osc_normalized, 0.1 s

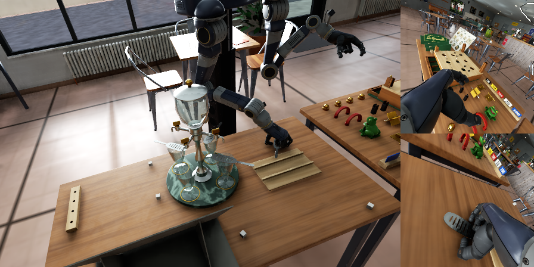R 384 -111 -4, 0 0 -100, 84 54 0, 26, tips 16 18 106, 16 75 108, 6 43 74, -10 40 66, -21 39 60. L 431 325 313, 67 -46 -58, -57 -82 0, 85, tips 15 4 124, 24 -96 126, 7 -96 125, -10 -40 66, -21 -39 59. Base. Camera 867 -878 765, -65 46 -61, 63 77 -10

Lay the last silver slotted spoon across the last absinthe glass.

[0.002, 0.000, -0.003, 0.000, 0.000, 0.000, 0.58, 0.000, 0.016, 0.000, 0.000, -0.016, -0.001, 0.000, 0.000, 0.000, 0.000, 0.000, 0.000, 0.000, 0.000, 0.000, 0.000, 0.000, 0.000, 0.000, 0.000, 0.000, -0.76, 0.000, 0.000, 0.000, 0.000, 0.000, 0.000, 0.000, 0.000, 0.000, 0.000, 0.000, 0.000, 0.000, 0.000, 0.000, 0.000, 0.000, 0.000]
